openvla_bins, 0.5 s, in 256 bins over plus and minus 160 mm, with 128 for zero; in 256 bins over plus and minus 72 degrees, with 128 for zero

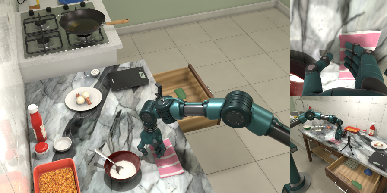R 29 250 1675, 4 76 65, 96 -21 19, 32, tips 0 -26 144, 35 24 147, 12 24 146, -12 24 147, -35 24 146. Camera 2106, -3 -76 -65

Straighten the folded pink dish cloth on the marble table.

177 141 109 127 127 128 65 128 128 128 128 128 128 128 128 128 128 128 128 128 128 128
